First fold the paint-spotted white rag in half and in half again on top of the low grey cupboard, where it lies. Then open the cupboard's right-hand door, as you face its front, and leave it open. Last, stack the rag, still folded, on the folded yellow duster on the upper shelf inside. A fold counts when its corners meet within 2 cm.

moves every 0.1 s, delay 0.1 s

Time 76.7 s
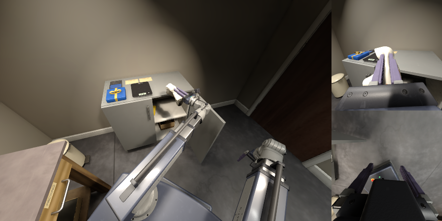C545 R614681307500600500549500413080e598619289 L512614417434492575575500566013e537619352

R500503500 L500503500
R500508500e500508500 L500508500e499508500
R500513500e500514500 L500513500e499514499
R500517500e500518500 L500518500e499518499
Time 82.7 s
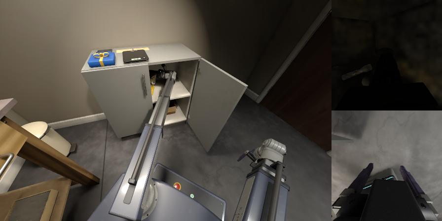C544 R619679309500600500550500413080e602616291 L453615497405498530530490595012e508616453

L500498499500499500500
hold
hold
hold
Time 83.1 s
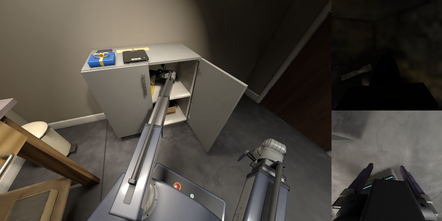C544 R619679309500600500550500413080e602616291 L453615497404498529529490595012e507616454

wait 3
L501505500498500498500
L501512499495500495500
L502518499491500494500
L501520498488500493500
L499519494486500494500
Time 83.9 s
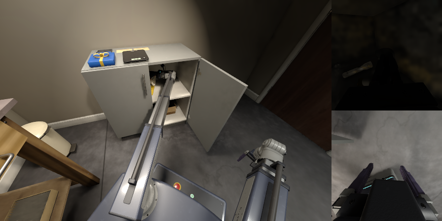C544 R619679309500600500550500413080e602616291 L453620497405505530529495595012e508616454

L497517488484501496500
L495516484483502496500
L493517481483503496500
L492519479483503495500
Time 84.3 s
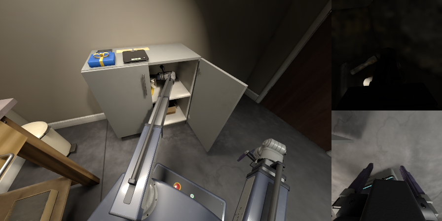C544 R619679309500600500550500413080e602616291 L452628492406519528531516594012e505616449

L492521477484504494500
L493523478485504492500
L493524480485504492492
L496523486487504491500
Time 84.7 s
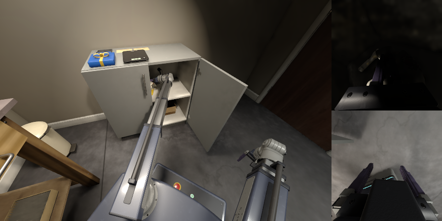C544 R619679309500600500550500413080e602616291 L449636484409531528537531587011e501616442

L497522491489503491500
L499519498492502492500
L500516502494502493500
L501509503497501495500
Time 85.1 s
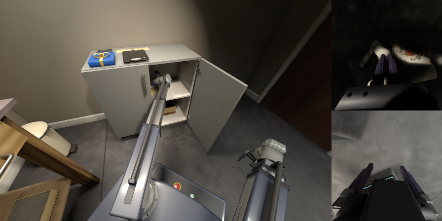C544 R619679309500600500550500413080e602616291 L448645480414545525545540580010e497616439

L500503501499501498500
L500500500
hold
hold
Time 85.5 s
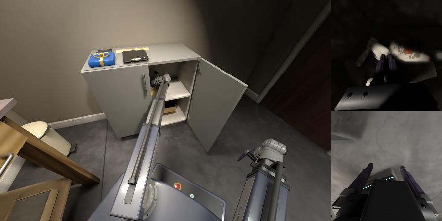C544 R619679309500600500550500413080e602616291 L448647481417549525547540579010e496616440

hold
L500499499500501500512
L500500498500500500526
L499500497
L499500497500500500532
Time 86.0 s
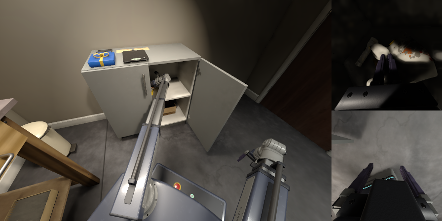C544 R619679309500600500550500413080e602616291 L448647481417549525547540579018e496616440

L498499495
L498499494
L498499494
L499498495
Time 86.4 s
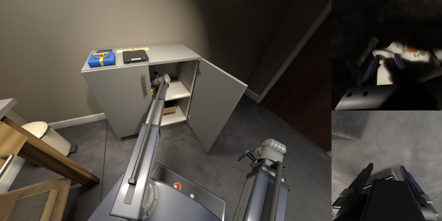C544 R619679309500600500550500413080e602616291 L447647478417549525548540579042e495616438

L499493496501500503500
L500486497502500506500
L502473498507499511500
L506463498512497515507
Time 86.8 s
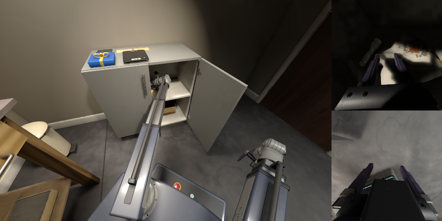C544 R619679309500600500550500413080e602616291 L447644477414544526545541579042e496616436

L517469496517495510500
L529483494519494502519
L539493492518494497500
L545497492516495496532
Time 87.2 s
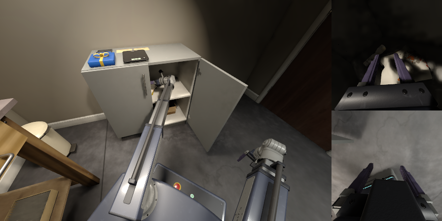C544 R619679309500600500550500413080e602616291 L457634475408528528535522591042e509616433

L548498492514495496500
L547499493513496496538
L539499495510497497500
L528499496507498497500
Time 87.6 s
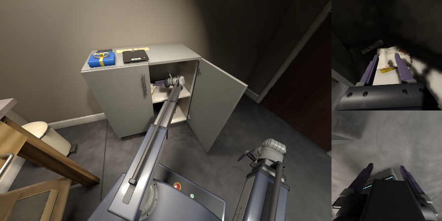C544 R619679309500600500550500413080e602616291 L474634473408528528531505595052e521616431

L514500497
hold
L500499500500500500500
hold
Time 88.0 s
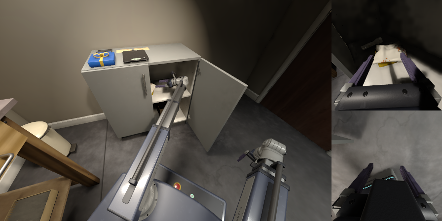C544 R619679309500600500550500413080e602616291 L479634472408528528530500596080e528616430

hold
L506498490500502500500
L512497480501505501500
L520495470501509502500
L524494464501511502500
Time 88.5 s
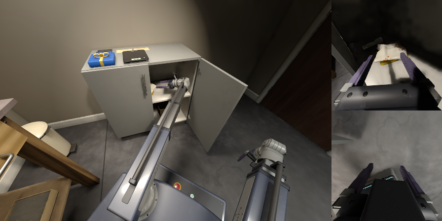C544 R619679309500600500550500413080e602616291 L482634467410528533534500594080e529616425

L528494458501512502500
L530494455501513502500
L531493454501513502500
L532493452501514502500
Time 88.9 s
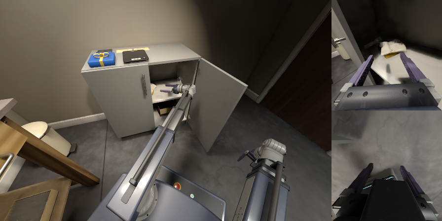C544 R619679309500600500550500413080e602616291 L494632450416524548550500587080e535616401

L531493453502514502500
L531493454502513502500
L528494458501512502500
L525495463501511502500
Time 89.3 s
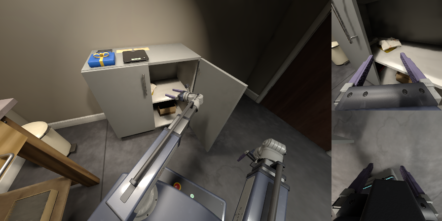C544 R619679309500600500550500413080e602616291 L507629431426520564565500576080e539616373

L520496469501509501500
L516497476501507501500
L509498486
L504499495
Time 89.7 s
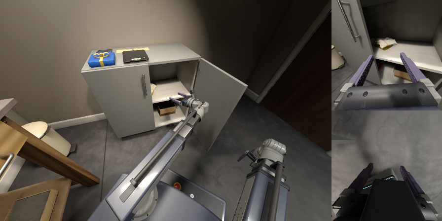C544 R619679309500600500550500413080e602616291 L515628419434518573574500567080e540616356

L500499500500500500500
hold
hold
hold
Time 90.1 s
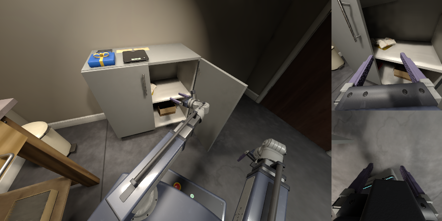C544 R619679309500600500550500413080e602616291 L515628419434518573574500567080e540616354

hold
hold
hold
hold
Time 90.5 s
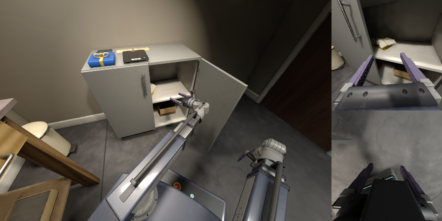C544 R619679309500600500550500413080e602616291 L515628419434518573574500567080e540616354

hold
hold
hold
hold
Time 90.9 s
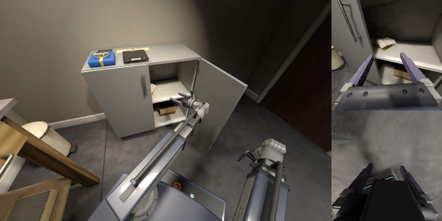C544 R619679309500600500550500413080e602616291 L515628419434518573574500567080e540616354

done
